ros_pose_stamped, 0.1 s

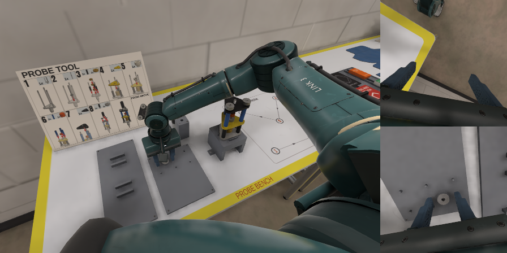R 456 -107 831, 0 1 -100, 1 100 1, 44. L 278 361 967, 0 -1 -100, -29 96 0, 110. Base. Head -26 46. Camera 102 -35 1358, 63 -30 -72, -43 -90 0
right_pose: {position: {x: 0.4565, y: -0.1068, z: 0.8311}, orientation: {x: 0.005, y: 1.000, z: 0.003, w: 0.000}}
right_gripper: {position: 0.0445}
left_pose: {position: {x: 0.2779, y: 0.3605, z: 0.9673}, orientation: {x: 0.147, y: -0.989, z: 0.003, w: 0.000}}
left_gripper: {position: 0.1100}
base: {forward: 0.0000, left: 0.0000, turn_left: 0.000}
head: {pan: -0.450, tilt: 0.798}

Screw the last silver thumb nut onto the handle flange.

right_pose: {position: {x: 0.4565, y: -0.1068, z: 0.8261}, orientation: {x: 0.005, y: 1.000, z: 0.004, w: 0.001}}
